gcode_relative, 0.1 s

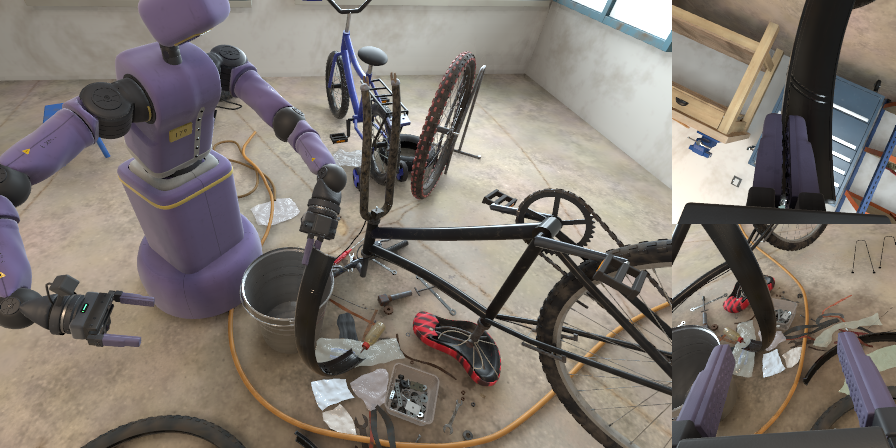R 473 -370 589, 72 64 -26, 67 -75 0, 68. L 603 -79 586, 30 -76 -57, 77 55 -33, 3. Camera 941 -456 1158, -43 59 -68, 79 61 3

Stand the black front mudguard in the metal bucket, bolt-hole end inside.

T2 G91 G1 X0.0 Y1.8 Z-0.2 A0.0 B0.0 C0.0 S0.5
